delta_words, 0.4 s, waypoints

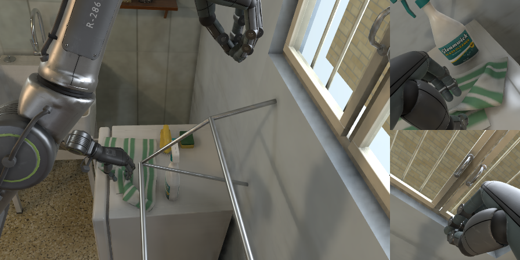R 89 270 514, 27 96 4, 95 -28 14, 0, tips 18 54 146, 27 61 150, 5 59 148, -15 61 145, -33 63 130. L -184 1109 899, 13 99 3, -96 14 -23, 32, tips 18 -31 148, 25 -80 149, 5 -80 149, -15 -81 145, -32 -83 130. Camera 1190, 7 67 74, 99 -11 0

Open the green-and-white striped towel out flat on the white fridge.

R right 1 open 1t503524489i496483492m500494497r500500500l500500500 L down 1 cw 4 open 2t500501500i500499500m500499500r500500500l500498500
